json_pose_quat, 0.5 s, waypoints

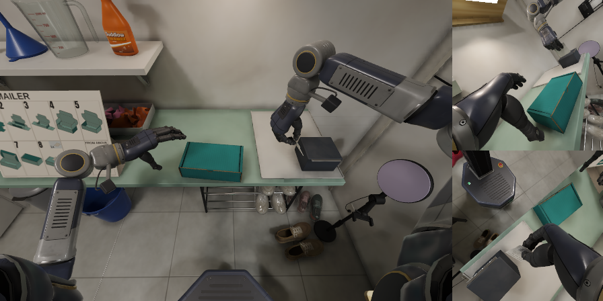R 505 -211 165, 13 -53 -84, -20 81 -54, 0, tips 15 41 124, 24 52 125, 7 52 125, -10 42 56, -22 42 51. L 483 176 127, 36 -53 -77, -47 61 -64, 96, tips 15 20 119, 21 -112 120, 5 -109 124, -12 -108 121, -28 -106 101. Base. Head 0 49. Camera 112 0 560, 66 0 -75, 0 -100 0
{"right": {"position": [0.505, -0.211, 0.165], "rotation": [0.035, -0.115, 0.952, -0.282], "gripper": 0.000, "thumb": [0.015, 0.041, 0.124], "index": [0.024, 0.052, 0.125], "middle": [0.007, 0.052, 0.125], "ring": [-0.010, 0.042, 0.056], "little": [-0.022, 0.042, 0.051]}, "left": {"position": [0.483, 0.176, 0.127], "rotation": [0.095, -0.296, 0.893, -0.327], "gripper": 0.096, "thumb": [0.015, 0.020, 0.119], "index": [0.021, -0.112, 0.120], "middle": [0.005, -0.109, 0.124], "ring": [-0.012, -0.108, 0.121], "little": [-0.028, -0.106, 0.101]}, "base": [0.000, 0.000, 0.000], "head": [-0.001, 0.851]}

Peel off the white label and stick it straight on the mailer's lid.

{"right": {"position": [0.505, -0.174, 0.163], "rotation": [-0.018, 0.061, 0.958, -0.280], "thumb": [0.017, 0.052, 0.120], "index": [0.022, 0.048, 0.123], "middle": [0.006, 0.048, 0.123], "ring": [-0.010, 0.043, 0.056], "little": [-0.021, 0.041, 0.052]}, "left": {"position": [0.480, 0.186, 0.130], "rotation": [0.101, -0.257, 0.894, -0.353], "thumb": [0.015, 0.011, 0.124], "index": [0.021, -0.102, 0.126], "middle": [0.004, -0.099, 0.125], "ring": [-0.012, -0.099, 0.121], "little": [-0.028, -0.102, 0.104]}}
